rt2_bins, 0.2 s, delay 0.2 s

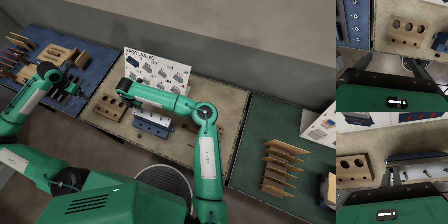R 501 229 138, 0 0 -100, -3 -100 0, 9. L 434 519 231, 0 0 -100, -10 -100 0, 110. Base. Camera 209 -113 942, 36 18 -92, 31 -95 -7

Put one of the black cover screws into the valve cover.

0 128 128 128 128 128 46 255 128 128 128 128 128 128 0 128 128 128
